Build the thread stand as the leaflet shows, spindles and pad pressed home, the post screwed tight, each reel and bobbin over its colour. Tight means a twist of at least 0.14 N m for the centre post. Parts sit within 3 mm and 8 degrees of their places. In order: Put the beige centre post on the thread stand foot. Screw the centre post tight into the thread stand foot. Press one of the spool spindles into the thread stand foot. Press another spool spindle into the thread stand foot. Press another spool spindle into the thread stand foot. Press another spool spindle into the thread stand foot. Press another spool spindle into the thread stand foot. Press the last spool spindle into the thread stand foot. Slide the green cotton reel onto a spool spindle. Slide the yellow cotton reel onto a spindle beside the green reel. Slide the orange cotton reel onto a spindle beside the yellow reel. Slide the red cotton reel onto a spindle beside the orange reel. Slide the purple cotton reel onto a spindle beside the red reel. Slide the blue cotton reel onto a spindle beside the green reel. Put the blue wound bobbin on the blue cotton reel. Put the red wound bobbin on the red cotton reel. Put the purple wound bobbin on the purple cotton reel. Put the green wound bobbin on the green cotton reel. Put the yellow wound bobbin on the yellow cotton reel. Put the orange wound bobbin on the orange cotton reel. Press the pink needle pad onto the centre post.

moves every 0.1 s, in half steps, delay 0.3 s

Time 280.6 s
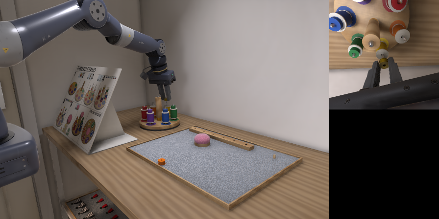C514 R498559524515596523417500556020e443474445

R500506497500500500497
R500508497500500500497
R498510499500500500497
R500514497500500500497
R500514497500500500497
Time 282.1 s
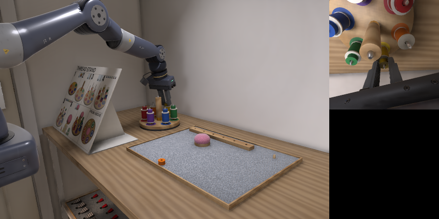C514 R498564524516596522417501556020e443477446

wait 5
R500496497
hold
hold
hold
R500488497
R500474497
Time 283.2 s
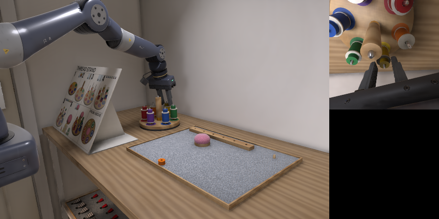C514 R498564524516596522417501556032e443476446

R501458496
R501450491
R504446471500502500500
R503448448499506502500
R505460425499508502500
R505478412499508502500
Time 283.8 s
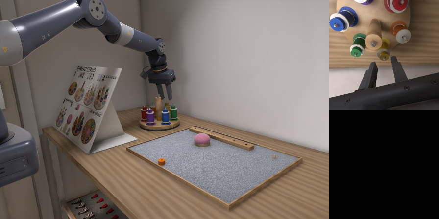C514 R498558523516596522417501556032e443471445

R505490405499508502500
R505498402499508502504
R502506402498508503500
R502510402498508503500
R499512403497508500500
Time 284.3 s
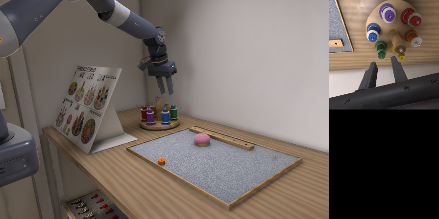C514 R499548504516596521421500561032e442453433

R496514403497508500500
R495516405498506503500
R496518403498506503503
R497520406497508500500
R494522406497508500497
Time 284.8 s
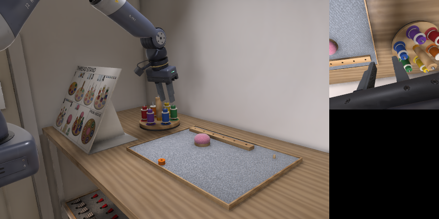C514 R499551480516597518425500566036e442441421

R493524408499506502500
R494524409499506502497
R493526408497508500500
R490526411497508500500
R489528410499506502500
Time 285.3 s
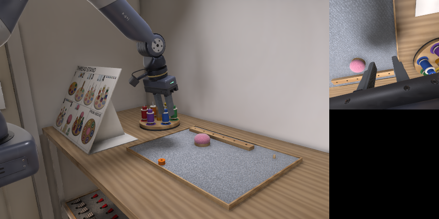C514 R498557455516597516430500571036e444436411

R490530409499506502500
R491532414497506500503
R490532421497506500500
R491532434499504502500
R491534444499504502497
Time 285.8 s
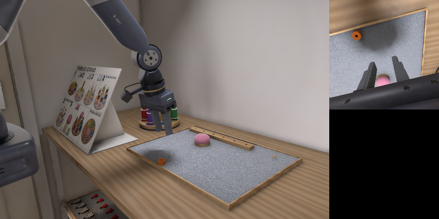C514 R495564431516598514434500575036e448435402

R495536466
R496536485500502500497
R498532496
R498524499
R500512500
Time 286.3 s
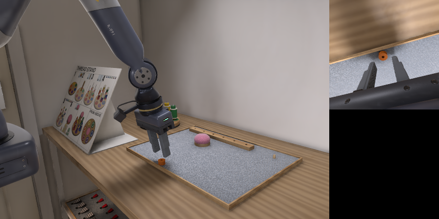C514 R493573413515598512438500578036e455438395

hold
hold
hold
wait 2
R499500502
hold
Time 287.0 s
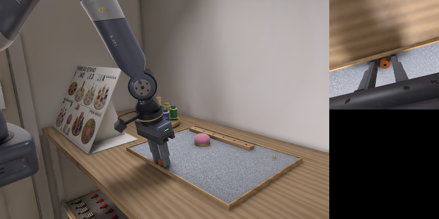C514 R493580412515598512438500579034e458442396

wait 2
R498498499500500500497
hold
R500498500500500500497
R500500500
R498500499500500500497
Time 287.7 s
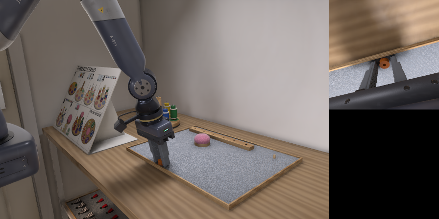C514 R493580412515598512438500579031e458442397

hold
R500498500500500500497
hold
R498500499500500500497
R498500499
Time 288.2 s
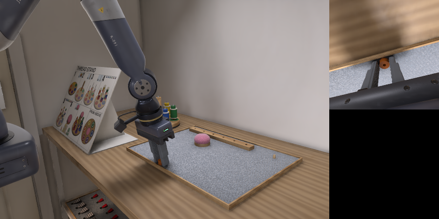C514 R493580412515598512438500579022e458442397

R498500499500500500497
hold
R498498499500498500497
R498498499500500500497
R500500500500500500497
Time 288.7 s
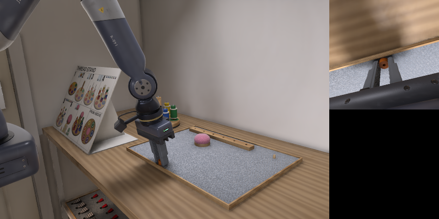C514 R493580412515598512438500579019e458442397

R500500500500500500497
R500498500500500500497
hold
R498500499500500500497
R498500499500500500497
R498500499500500500497
R498500499
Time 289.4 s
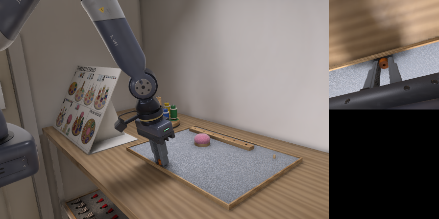C514 R493580413515598512438500578019e458442397

hold
R498500499500500500497
R498500499500500500497
R498500499500500500497
R498498499500500500497
R498492499500500500497
R500484500500500500497
R500474507500498500497
R499468519500496500497
R499462539500494500500
R499462556500490500500
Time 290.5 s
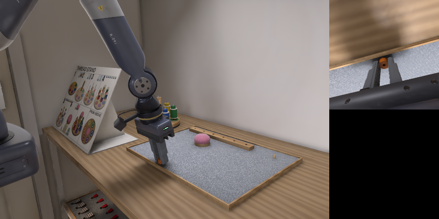C514 R493578413515598512438500578019e457441396

R500462572500488500500
R499462583500486500500
R498464588500484500500
R496466584500484500500
R497466586503482500500
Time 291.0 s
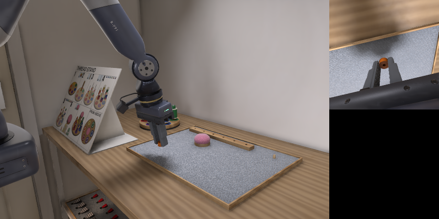C514 R493569424514598513432500574019e450436401

R495468588503482500500
R494470590500484500500
R493472591500484500500
R493474589502482501497
R491474590502482501497
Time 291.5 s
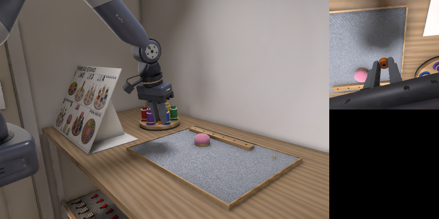C514 R493560448512598515422500562019e444435410

R490474589500482500500
R490476589501482498500
R490476589503482500500
R488480588502482501500
R485482588500480500500
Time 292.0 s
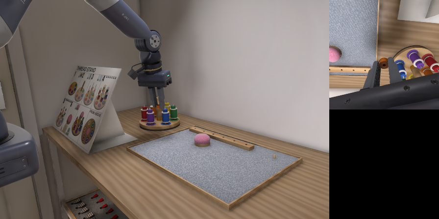C514 R491553473509598516413500549019e440439420

R485484588500480500500
R485488588501480498500
R484494587503480500500
R483500584502482501500
R482508579500482500500
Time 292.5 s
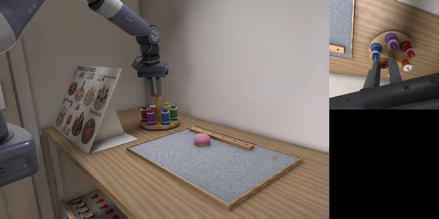C514 R488548498506598517405500533019e439447431

R485520565501484498500
R488528551503488500500
R492534531502494501500
R495536516500496500500
R496532505
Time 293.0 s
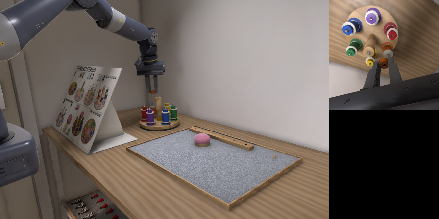C514 R484549518503598518401500517019e438462443

R497522500
R500510497503500500497
R500504497500500500497
R500498497500500500500
R498498499500500500497
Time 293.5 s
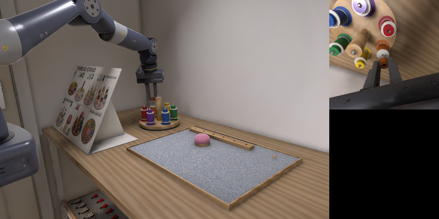C514 R482558525503598518401500512019e439471447

R500498497500500500497
R501498498500500500497
R500498497500500500497
R500498497500500500497
R500498497500500500497
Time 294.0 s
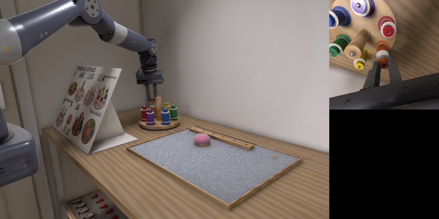C514 R482559525503598519401500512019e439471447

R500498497500500500497
R500498497500500500497
R502500497500500500497
R502502497500500500497
R500504497
R500506497
R500510497
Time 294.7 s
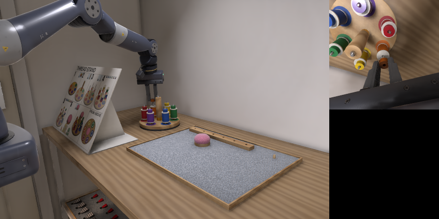C514 R483559525503598518401500512019e439471447

R500512497
R498512499
R498512499
R501512498
hold
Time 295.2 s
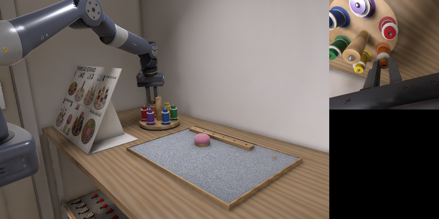C514 R482562525503598518401500512019e439472447

R500502497
hold
hold
hold
hold
R501496496
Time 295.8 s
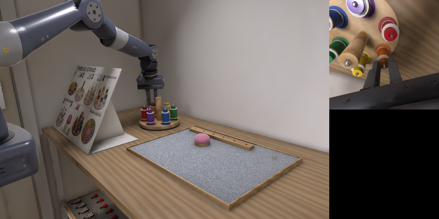C514 R482564525503598518401500512019e439474448

R501496496500500500497
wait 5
R501500498502500501514
R501500498502500501513
hold
hold
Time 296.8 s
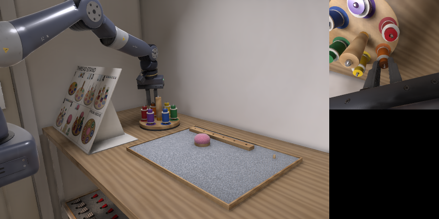C514 R482564525503598518401500512019e439474448

hold
hold
R500486497
R500472497
R500458497
R502448497
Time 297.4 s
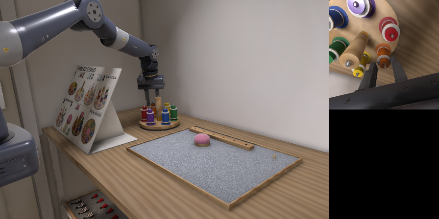C514 R483564525502598519401500512032e440474448

R505438489500502500500
R510436475498506499500
R525450452497514500500
R539472429496520502508
R546490417495522504500
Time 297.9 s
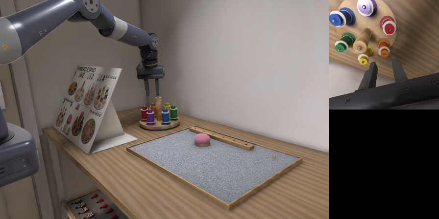C514 R483552523503598519401500514032e439468445

R545500414495524504511
R544506416495524504500
R543510417493522503507
R544516416493522503500
R543520417496522502508
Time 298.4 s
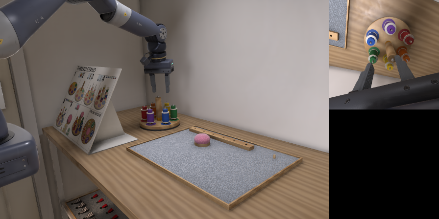C514 R494547504503599514405499532047e442456436

R543520420496522502500
R543522420495522504508
R543524420493522503500
R543526417493524503500
R542526419496522502500
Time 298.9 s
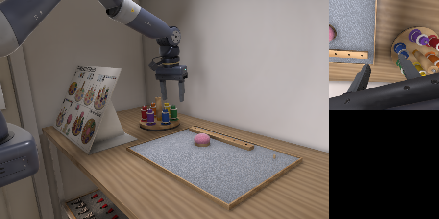C514 R506552482503600509414498551067e449453427

R542526419496522502500
R541528423494522501500
R541534423494522501500
R539536429496520502500
R534538436496518502500
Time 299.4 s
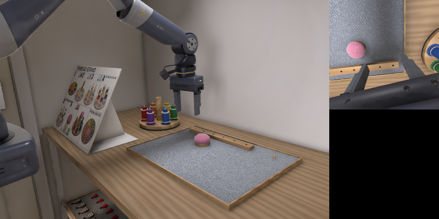C514 R517559460502600504427499568070e457454419

R521544458496510502500
R510550480497504500500
R501548491500502500500
R501542496
R500532497
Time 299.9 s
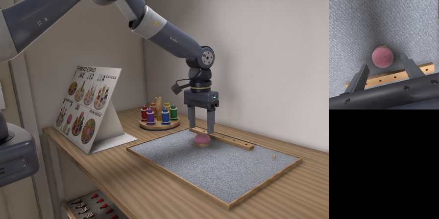C514 R526571445500600500438500578070e465461413

R498522499
R500510500
hold
hold
hold
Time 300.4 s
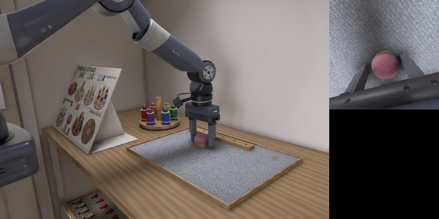C514 R526580444500600500438500579070e468468414

hold
hold
R497498500
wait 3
R498498499500500500460
R498500499500500500460
R498500499500500500460
R498498499500500500460
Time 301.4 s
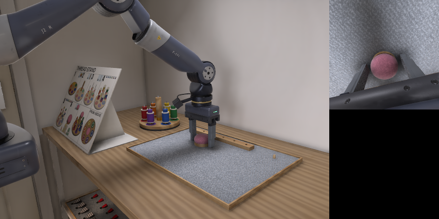C514 R526580445500600500438500579070e468468414

R498498499500500500460
R498498499500500500490
R498498499500500500490
R500498500501500498490
hold
R498498499500500500500
hold
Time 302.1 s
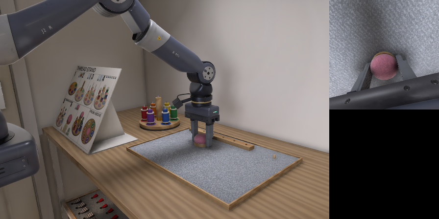C514 R526580445500600500438500579052e468468414

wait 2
R498490499
R498482499
R495470504
R489462515500498500500
R480458530500494500500
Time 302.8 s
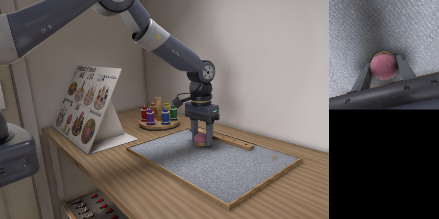C514 R526579445500600500438500579052e468468414

R473458544500492500500
R464456560500490500500
R459456569500488500500
R457456573500488500500
R457456573500488500500
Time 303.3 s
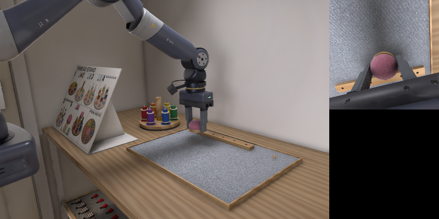C514 R521569453500600500435500576052e463462416

R457458573500488500500
R454460573500488500500
R455462576502486501500
R456462574502486501500
R456464574500486500500
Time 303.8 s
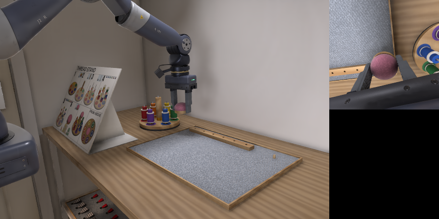C514 R511559471501600500428501569052e455457425

R455466576500488500500
R456470574500488500500
R458476568502488501500
R464482560502490501500
R467488555500490500500
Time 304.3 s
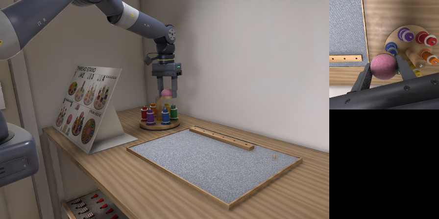C514 R498549494500600500419501559052e447458434

R474498543500492500500
R479508532500494500500
R490514517
R496518505
hold
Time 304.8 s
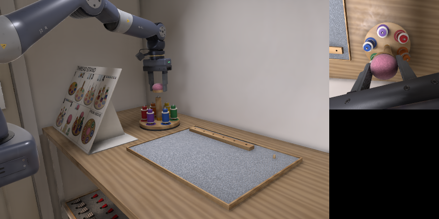C514 R490546508500600499414501551052e442465442

hold
R500498497
hold
hold
hold
hold
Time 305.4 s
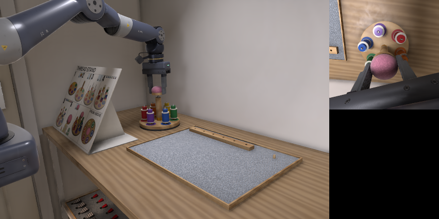C514 R489549511500600499414500550052e442469444

R501498496
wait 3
R500500500
R500504500
hold
R500504497
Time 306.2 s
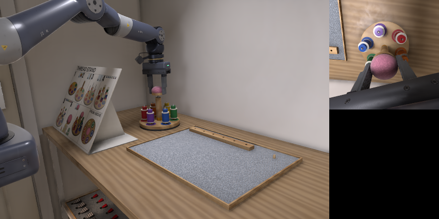C514 R489549510500600499414500550052e442468444

R500504497
R500506497
R501506498
R501506498
R500506497
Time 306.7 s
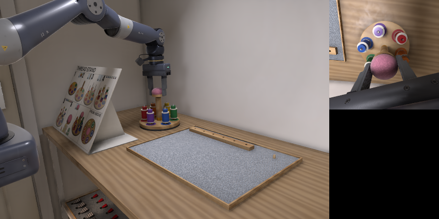C514 R489551511500600499414500550052e442469444

R500506497
R500508497
R500512497
hold
hold
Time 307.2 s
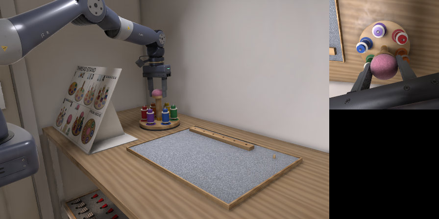C514 R489552511500600500414500550052e442470444

R500506497
R500502497
R498498499
R498494499
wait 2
R500496497
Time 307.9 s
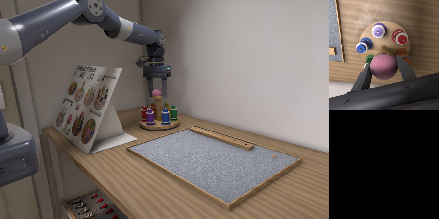C514 R489552511500600500414500550052e442470444

R501498498501500498523
hold
R501498498500500500500
hold
hold
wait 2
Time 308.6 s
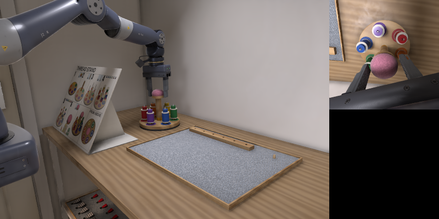C514 R489552511500600500414500550070e442470444

hold
R500484497
R500466497
R500446497
R501436496500500500507
R505442484
R509458467500500500510
